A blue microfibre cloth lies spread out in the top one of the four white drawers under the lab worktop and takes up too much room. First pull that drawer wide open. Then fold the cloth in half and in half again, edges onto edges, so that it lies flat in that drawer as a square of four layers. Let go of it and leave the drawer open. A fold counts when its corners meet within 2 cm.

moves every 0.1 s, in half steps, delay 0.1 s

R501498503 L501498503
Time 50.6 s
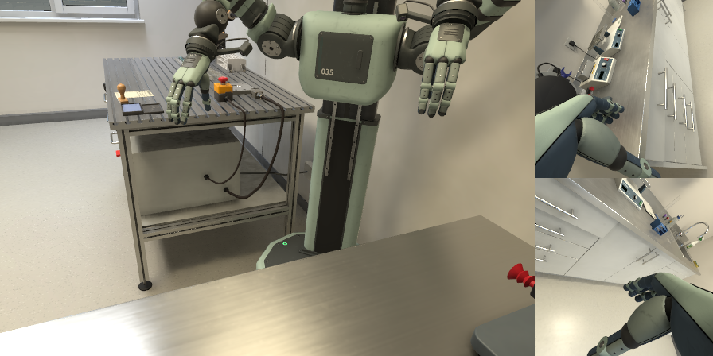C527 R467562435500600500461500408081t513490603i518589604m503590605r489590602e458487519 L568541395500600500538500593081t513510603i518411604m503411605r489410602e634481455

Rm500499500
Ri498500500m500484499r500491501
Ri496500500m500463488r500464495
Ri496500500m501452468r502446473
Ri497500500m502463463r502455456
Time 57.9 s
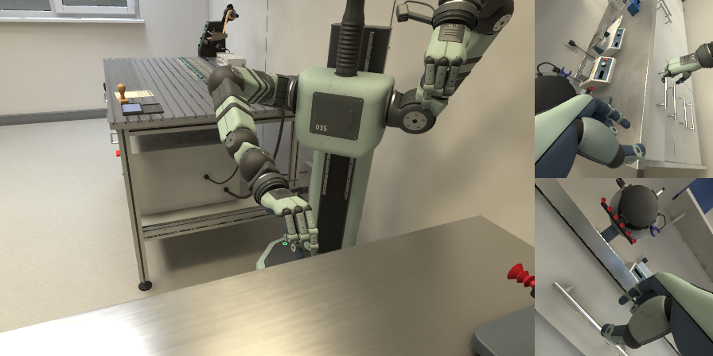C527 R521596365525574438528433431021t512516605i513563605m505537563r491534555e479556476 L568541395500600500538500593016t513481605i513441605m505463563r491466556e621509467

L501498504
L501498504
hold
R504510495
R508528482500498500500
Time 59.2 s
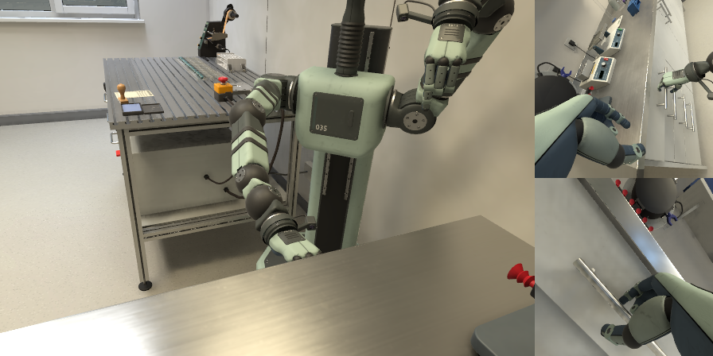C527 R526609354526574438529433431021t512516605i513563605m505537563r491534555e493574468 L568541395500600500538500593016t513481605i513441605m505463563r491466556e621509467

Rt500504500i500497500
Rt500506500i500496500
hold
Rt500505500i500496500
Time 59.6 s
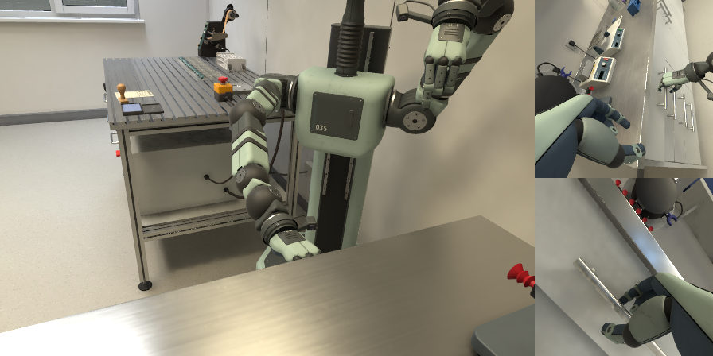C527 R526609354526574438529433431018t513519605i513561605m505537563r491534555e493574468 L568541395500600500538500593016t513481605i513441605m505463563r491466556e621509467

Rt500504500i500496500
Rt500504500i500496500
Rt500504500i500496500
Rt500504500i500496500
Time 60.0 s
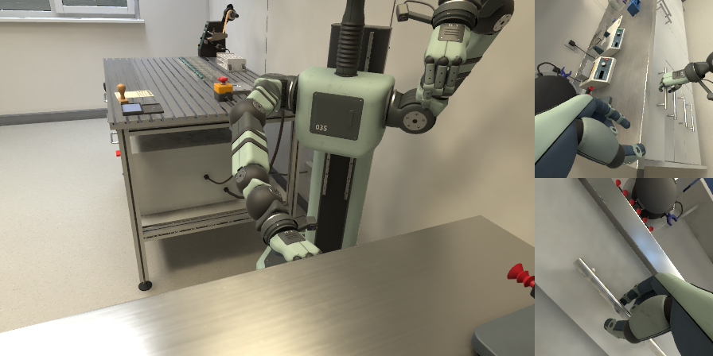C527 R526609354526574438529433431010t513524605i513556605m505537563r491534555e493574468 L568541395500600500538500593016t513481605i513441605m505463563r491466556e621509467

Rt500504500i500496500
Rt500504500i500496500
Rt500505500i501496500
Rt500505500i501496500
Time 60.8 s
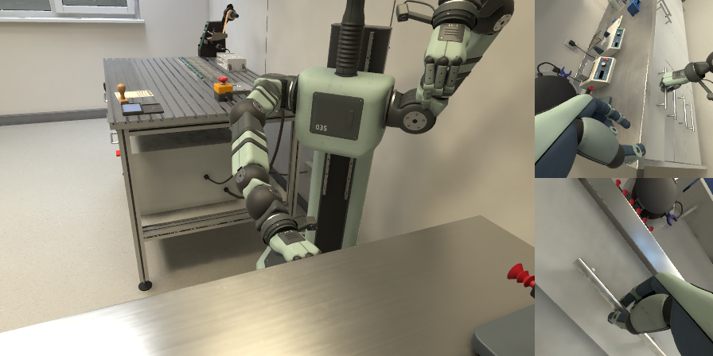C527 R526609354526574438528433431000t513534605i514548606m505537563r491534555e493574468 L568541395500600500538500593016t513481605i513441605m505463563r491466556e621509467

Rt503526486i505475486m500500497r500500497
Rt506535476i508466476
Rt505533478i507468478m500500497
Rt505532479m500500497r500500498
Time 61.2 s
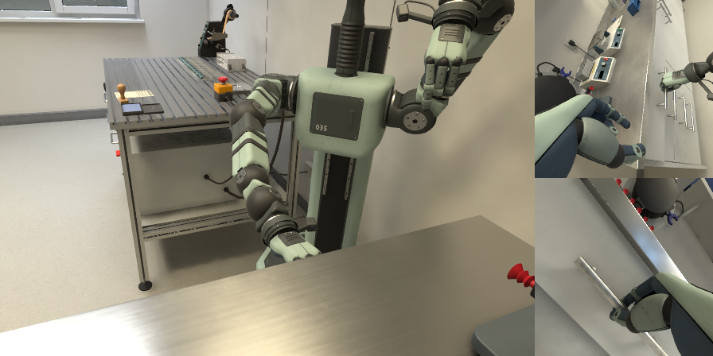C527 R526610354526575439528433431000t513538603i514545604m505537560r491534553e493574468 L568541395500600500538500593016t513481605i513441605m505463563r491466556e621509467

Rr500500498
Rm500500497r500500498
Rr500500498
R495492515
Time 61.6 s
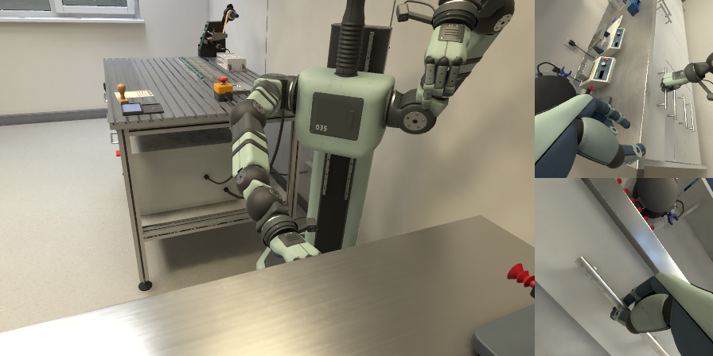C527 R526610354526575439528433431000t513538603i514544604m505537557r491534551e493575468 L568541395500600500538500593016t513481605i513441605m505463563r491466556e621509467

R487492532m500500498r500501498
R478492552
R472492571
R465492585m500500498r500501498
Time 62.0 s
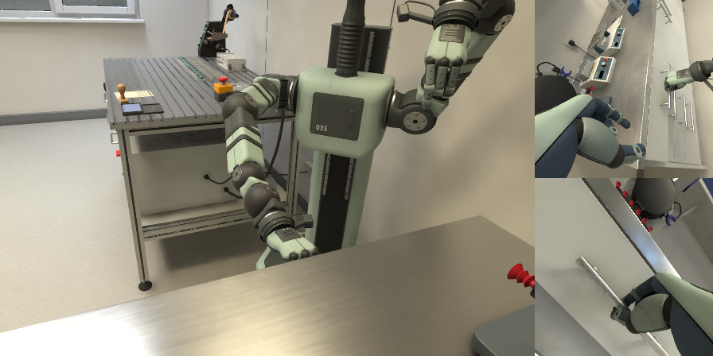C527 R524610359526575438528433431000t513538603i514544604m505537555r491535549e487569470 L569541395500600500538500593016t513481605i513441605m505463563r491466556e621509467

R461490597
R459490604
R458490606
R459490604
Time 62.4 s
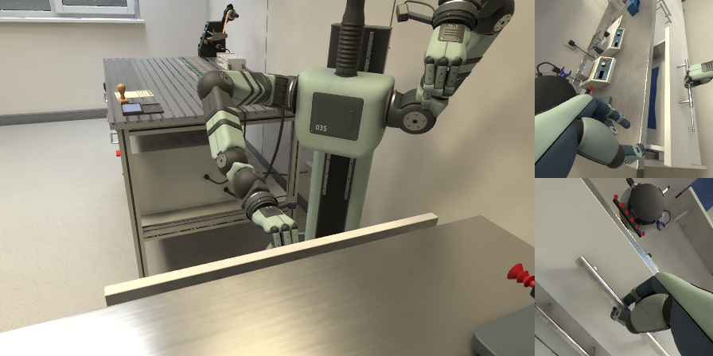C527 R517610377525575438529433431000t513538603i514544604m506537553r491536547e471558480 L568541395500600500538500593016t513481605i513441605m505463563r491466556e621509467

R460490605
R460490605
R461490603
R461490603
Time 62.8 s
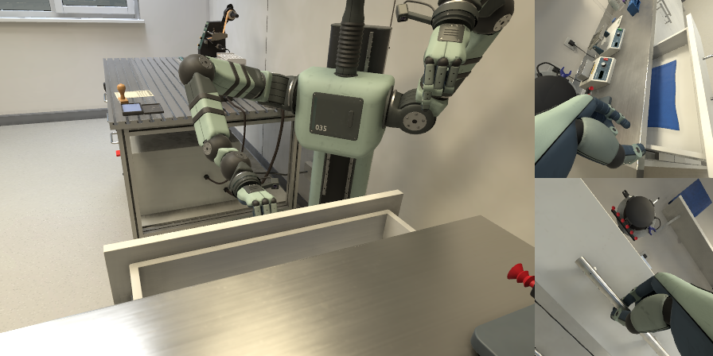C527 R508610397525575438529433431000t513538603i514544604m506537553r491536547e458552494 L568541395500600500538500593016t513481605i513441605m505463563r491466556e621509467

R461490603499500497500
R463490604
R463490604
R463488604
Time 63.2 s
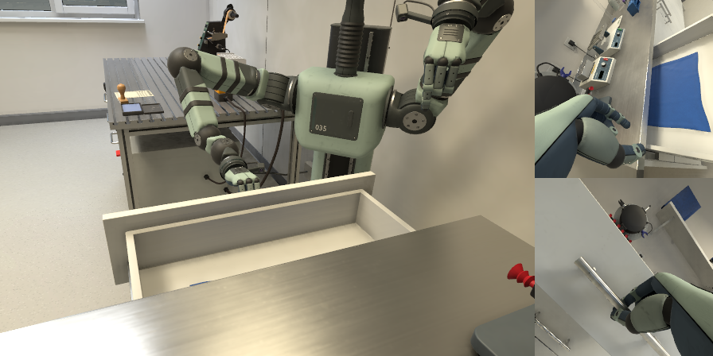C527 R499610418525574438528433431000t512538603i514544604m506537553r491536547e447551510 L568541395500600500538500593016t513481605i513441605m505463563r491466556e621509467

R463488604
R466488602
R466488600
R471488592
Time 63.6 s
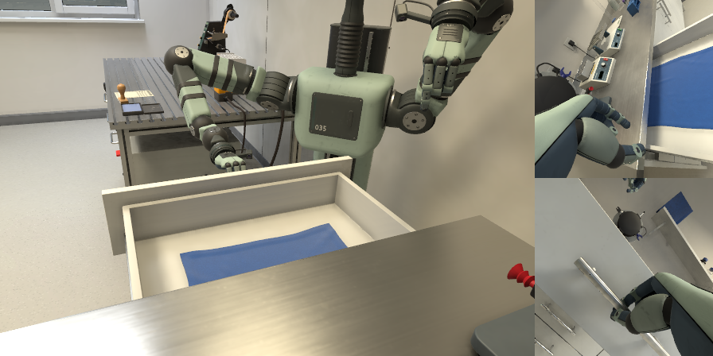C527 R490611438525574438528433431000t512537603i514544604m506537553r491536547e440554534 L568541395500600500538500593016t513481605i513441605m505463563r491466556e621509467

R478490579498496499500
R485490563496496499500
R490490547496496499500
R496492530
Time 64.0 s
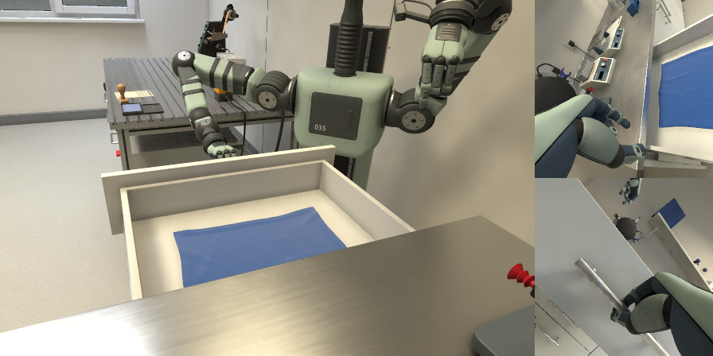C527 R484611454526573437528432432000t511537603i514543604m506537553r491536547e440560557 L567541395501600500538500593016t513481605i513441605m505463563r491466556e621509467

hold
R505490510
R506490508
hold
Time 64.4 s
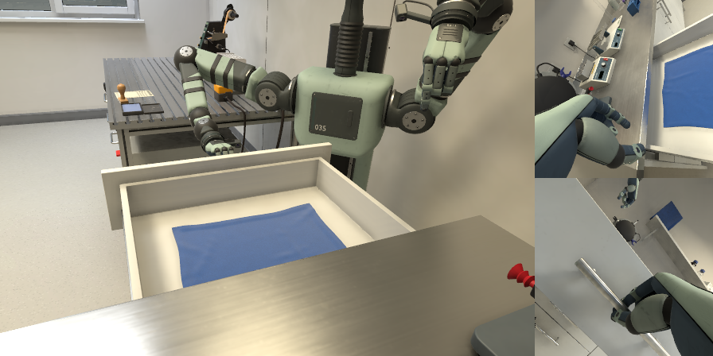C527 R482611457526573437528431433000t511537603i514543604m506537553r491536547e441556558 L568541395501600500537500593016t513481605i513441605m505463563r491466556e621509467

hold
R503496503500500500500
hold
hold
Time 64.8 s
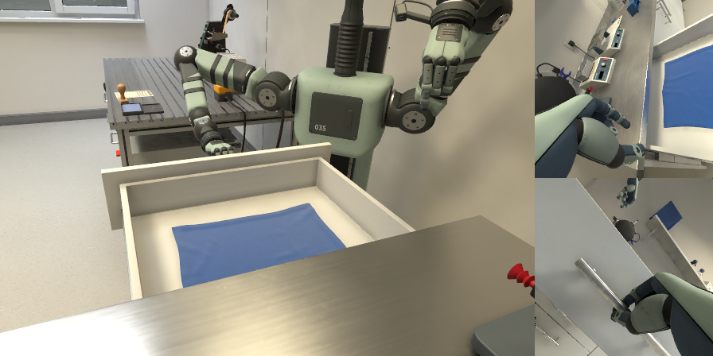C527 R482611457527572436527431433000t511537603i514543604m506537553r491536547e441557558 L568541395501600500538500593016t513481605i513441605m505463563r491466556e621509467

hold
R503498503500500500500
hold
Rt507532479
Rt507531479i507472480
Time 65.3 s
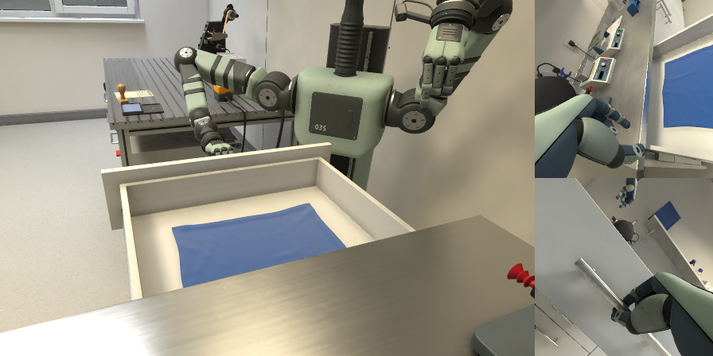C527 R482611457527572436527430433000t511537603i514543604m506537553r491536547e441558558 L568541395501600500538500593016t513481605i513441605m505463563r491466556e621509467

Rt504523487i505480488m500501500
Rt501505497i502495498m500501500
Rt500497499i501503501m500499500
R501498503t500497499i501504501m500499500
hold
Rt500499500i499502500
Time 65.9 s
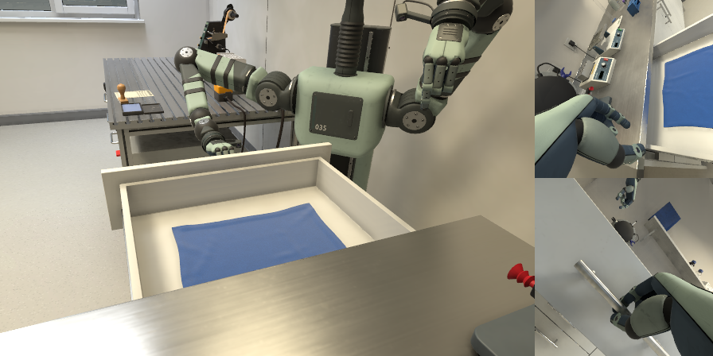C527 R483610457527572436527430434000t510533603i515545604m506537553r491536547e441558558 L568541395500600499538500593016t513481605i513441605m505463563r491466556e621509467

Rt501498500i499503500
Rt501492501i498508500m500500503r500499503
Rt501488501i498512501m500500505r500499504
Rt501489501r500499504
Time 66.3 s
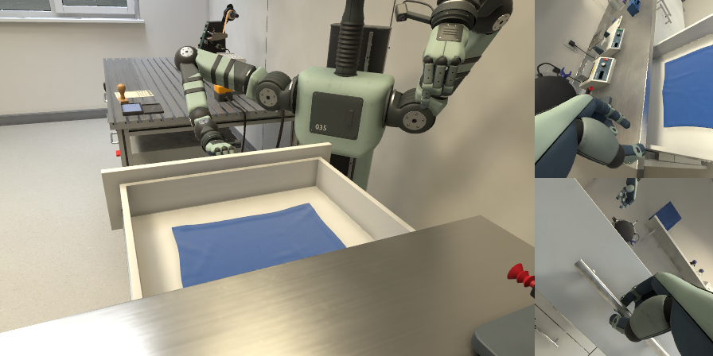C527 R483611457527572436527431433000t511530603i514549604m506537554r491535547e441557558 L568541395500600499538500593016t513481605i513441605m505463563r491466556e621509467

Rt501493501m500498504r500499505
Rm500499503r500499505
Rt501499501m500500504
hold
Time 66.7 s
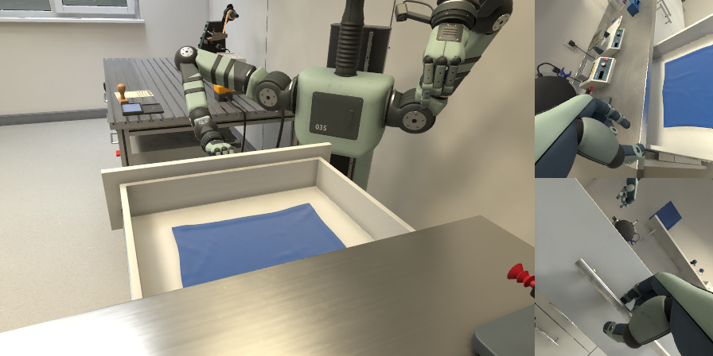C527 R482611457527572436527431433015t512519604i513559605m506535559r491534553e441557558 L568541395500600500538500593016t513481605i513441605m505463563r491466556e621509467

hold
hold
hold
R504498501499498502500
R504496501
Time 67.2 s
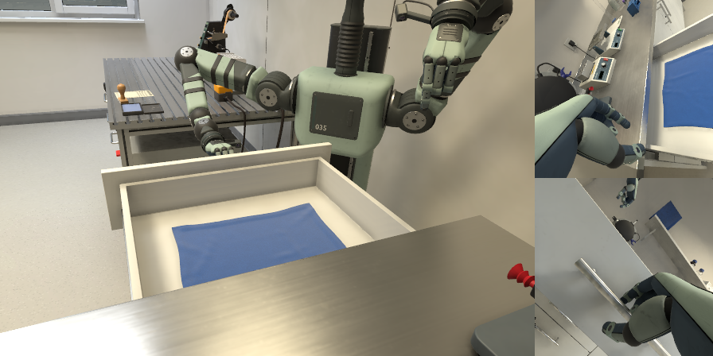C527 R482611457527572436527431433016t513519605i513559605m506536562r491533555e441557558 L568541395500600500538500593016t513481605i513441605m505463563r491466556e621509467

R504498501502498501500
hold
hold
R501494504
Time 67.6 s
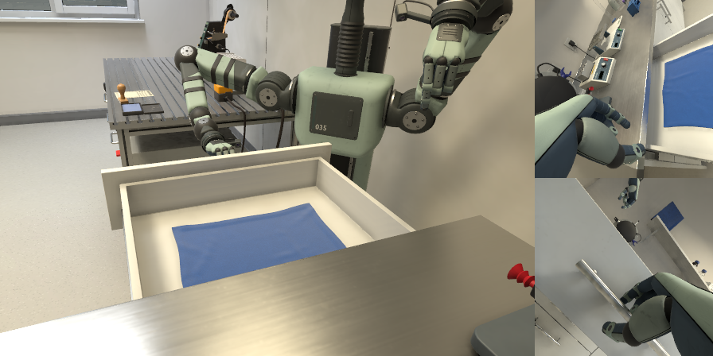C527 R483611457527573437528432433016t513519605i513559605m506536562r491533555e441557558 L568541395500600499538500593016t513481605i513441605m505463563r491466556e621509467

R496476518e515440486
R489454532e537382464 L499504504
R486430529505502504500e569342445 L485522518500492500500
R485414514511504506500e601336431 L469546536500484500500
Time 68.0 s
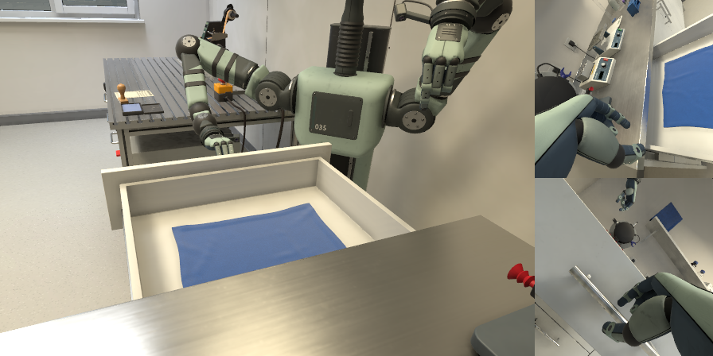C527 R482606461527573437529432433016t513519605i513559605m506536562r491533555e445544555 L567541395501600499538500593016t513481605i513441605m505463563r491466556e621509467

R491410497515504505500e624350421 L453562552500478500500
R494416481517504506500e635380419 L445572557500474500500
R492428461521504507500e628416421 L440576560500472500500
R485442444523504508500e617446417 L440576560500474500500
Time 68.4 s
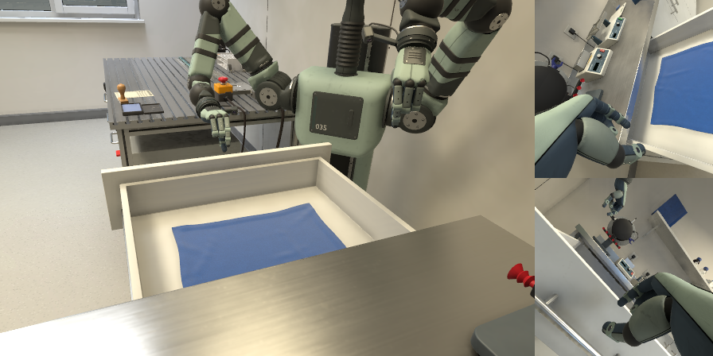C527 R479589461523580444529440426016t513519605i513559605m506536562r491533555e469513540 L559553404501600500524500597016t513481605i513441605m505463563r491466556e619509466

R479466423526506511500e596474395 L443570557502476501500
R476488403528506511500e571500391 L448566554502480501500
R473504392530504510500 L453562552500482500500
R472512389530504510500 L454560550500482500500
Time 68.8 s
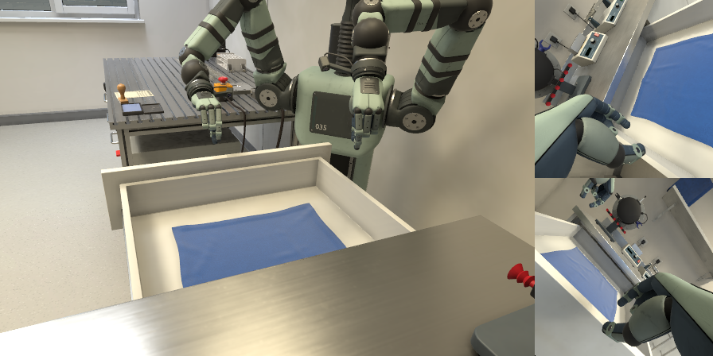C527 R475581446515590460531457415016t513519605i513559605m506536562r491533555e489507520 L546568416501600500507500600016t513481605i513441605m505463563r491466556e608508466

R471512391528506511500 L454556548499484502500
R471516391528506511500 L457558547499484502500e432506509
R472528396528506511500 L462566544502484501500e428510514
R471544404526506511500 L468576538502484501500e429518505
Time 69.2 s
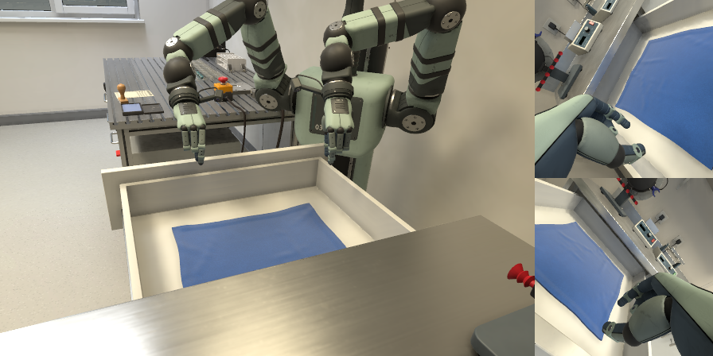C527 R469584423507598480531479407016t513519605i513559605m506536562r491533555e491514502 L537581426500600499495501600016t513481605i513441605m505463563r491466556e594510467

R477568425522506510500 L479588525500486500500e437530487
R484582448516504508500 L492592512500488500500
R491572470511502506500 L501576504500490500500
R495550484505502504500 L503552503
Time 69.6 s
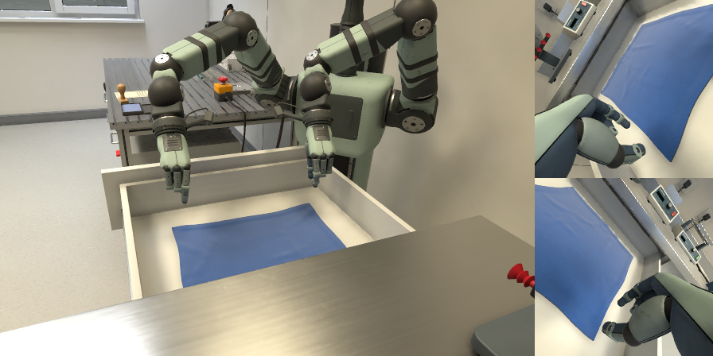C527 R465597407501600497529497404016t513519605i513559605m506536562r491533555e486528488 L532598431500600500485500599016t513481605i513441605m505463563r491466556e581515466

R500524494 L503524503499496502500
hold
R501498503500500500500 L502500501
hold
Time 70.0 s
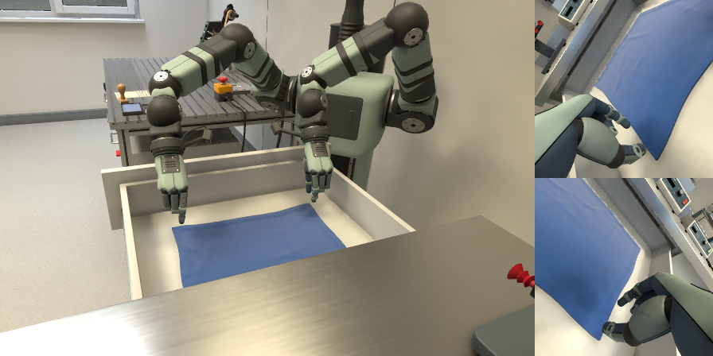C527 R464604404500600499528499404016t513519605i513559605m506536562r491533555e485533484 L532605431500600500481500598016t513481605i513441605m505463563r491466556e578518464

hold
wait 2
L504498501
L504498499
hold
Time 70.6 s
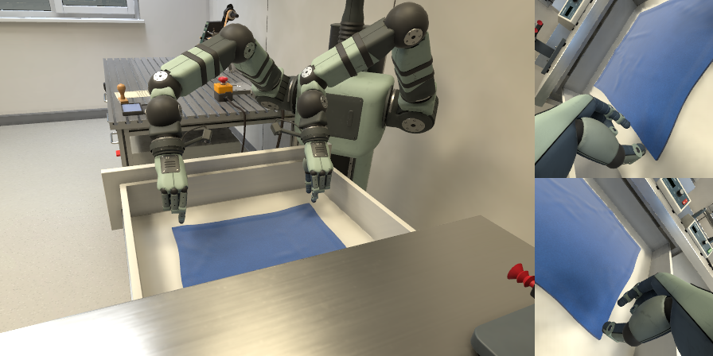C527 R464604405500600499528499404016t513519605i513559605m506536562r491533555e485533484 L532606431500600500481500598016t513481605i513441605m505463563r491466556e578518464

hold
hold
R503508499 L502508501
R502526494502502501500 L501522498
R503542492 L501534496
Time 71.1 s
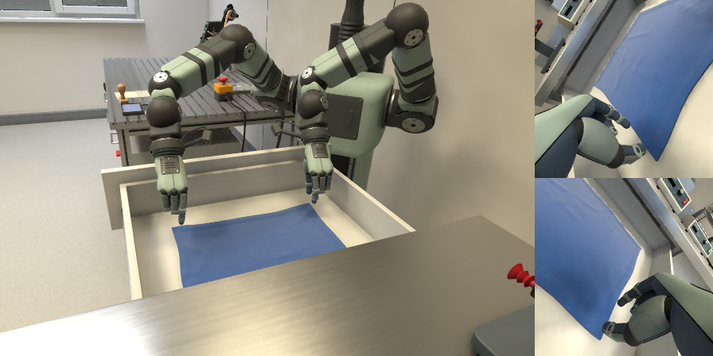C527 R464606404500600500528500404016t513519605i513559605m506536562r491533555e485534484 L532607431500600500481500598016t513481605i513441605m505463563r491466556e578518463

R501544492 L499536496502500501500
R502534494 L501530498
R503518499 L500516500
R502508501 L501508503
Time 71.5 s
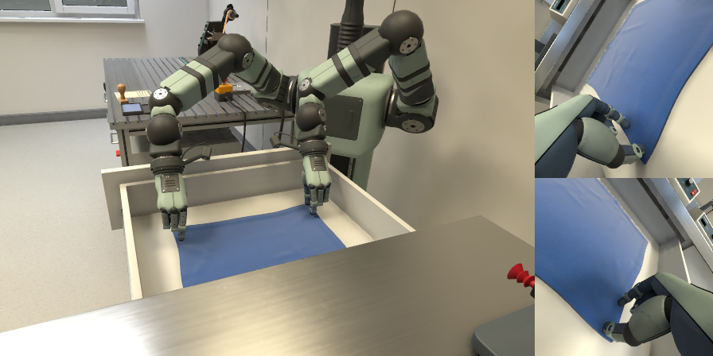C527 R463614402500600500527500404016t513519605i513559605m506536562r491533555e484538481 L531614430500600501481499598016t513481605i513441605m505463563r491466556e575522461

R501508503 L501506503
L502506501
hold
R501508503t500504500i500497500 Lt500496500i500502500
Rt500506500i500496500 L502506501t500495500i500503500
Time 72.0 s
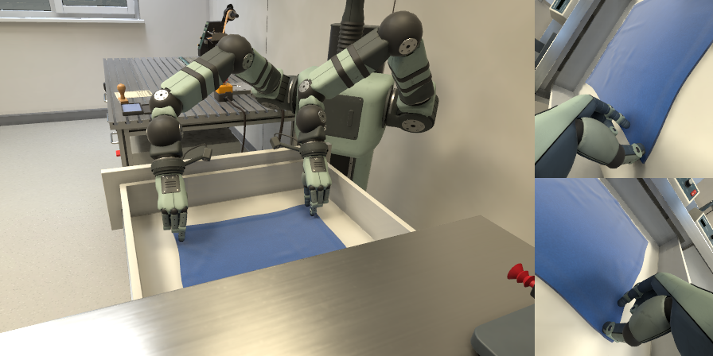C527 R464614402500600500527500404016t513519605i513559605m506536562r491533555e484539481 L531614430500600500481500598016t513480605i513441605m505463563r491466556e574522460

Ri500496500 Lt500495500
Rt500506500i500495500 Lt500495500i500504500
Rt500505500i500495500 Lt500495500
Rt500505500i500495500 Lt500495500i500504500
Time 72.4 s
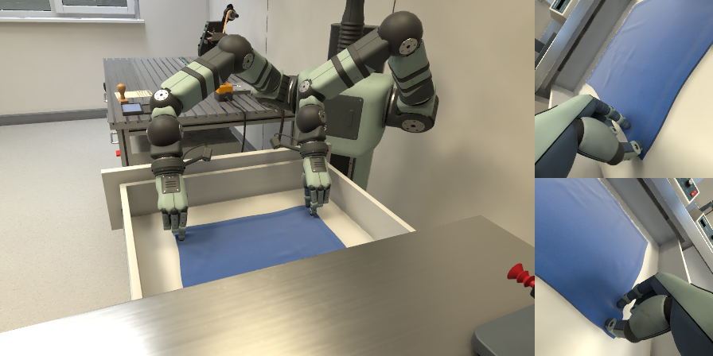C527 R464614402500600500527500404009t512525605i512556605m506536562r491533555e484539481 L532614430500600500481500598010t513476605i513443605m505463563r491466556e574522460

Rt500506500i501494500 Lt500495500i500504500
Rt500506500i501494500 L502504501t500495500i500504500
Rt500506500i501494500 Lt500494500i500505500
R501506504t500506500i501493500 Lt500494499i500505500
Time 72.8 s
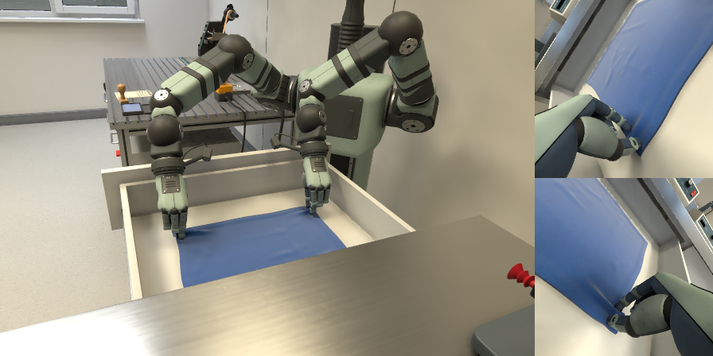C527 R464614402500600499527499404000t513530605i513551606m506536562r491533555e484539481 L532614430500600500481500598004t513471605i513446605m505463563r491466556e574522460

Rt500507499i501493499 L501506503t500494499i501505500
R501508504t500507499i501492498 Lt500494500i501505500
Rt500508499i501494499 Li501506500
Rt502519493i503481493m500500499r500500499 Lt500495500i501506500
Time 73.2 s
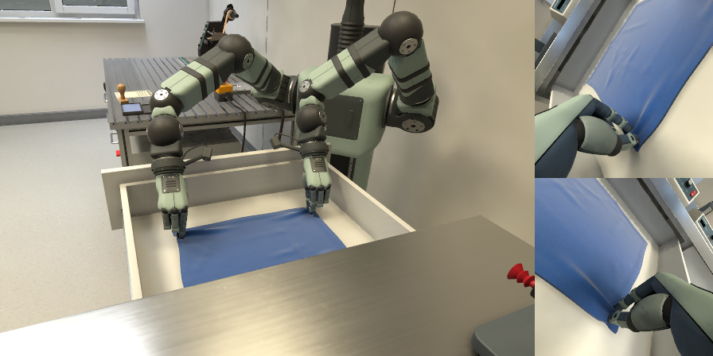C527 R464614402500600499527499404000t512533606i513548606m506536562r491533555e484539481 L532614430500600500481500598000t513466605i513449606m505463563r491466556e574522460

Rt504532483i507467482m500500497r500500498 L501506503t500494499i500504499
Rt506543474i509457471 Lt501481493i503519492m500500498r500500498
Rm500500497r500500497 L501506503t504466484i507533483m500500497
Rt506542475m500500497 Lt506458474i509541473r500500497
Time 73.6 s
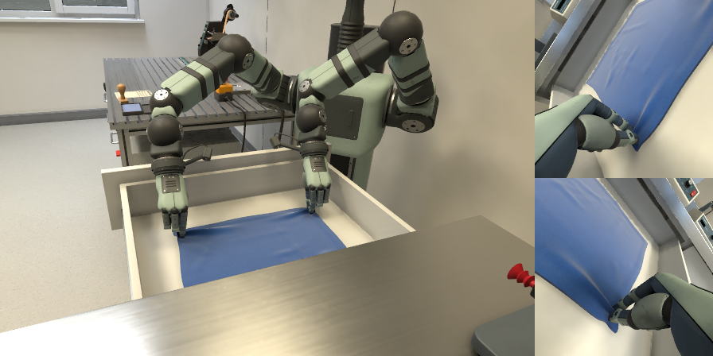C527 R464614402500600500527500404000t512535605i514547606m506536559r491533554e484539481 L532614430500600500481500598000t512464605i513450606m505463562r491466555e574522460

Ri509459472r500500498 Li509541474m500500497
Rm500500497r500500498 Lm500500497r500500498
Rr500500498 L502506501r500500498
R499506502m500500497r500501498 Lm500500497r500500498
Rr500501498 Lr500500498
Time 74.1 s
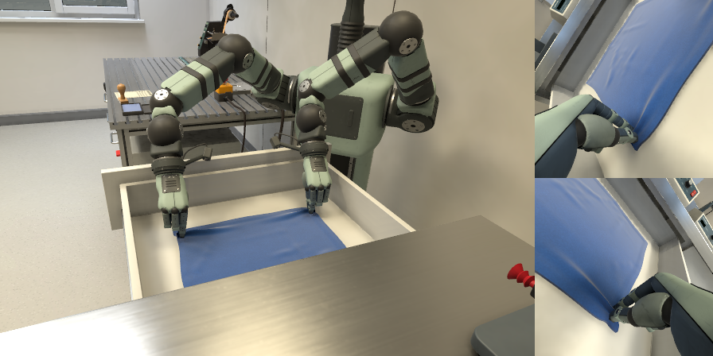C527 R464614403500600500527500404000t512536605i514547607m506536555r491534550e484539481 L532614430500600500481500598000t513463605i513451607m505463558r491466552e574522460

R499508502m500501498r500501498 L503506499m500500497r500500498
Lr500499498
Rr500501499 Lm500500498r500499498
Rr500501499 Lm500500498r500499498
hold
Rr500501499 Lm500499498r500499499
Lr500499499
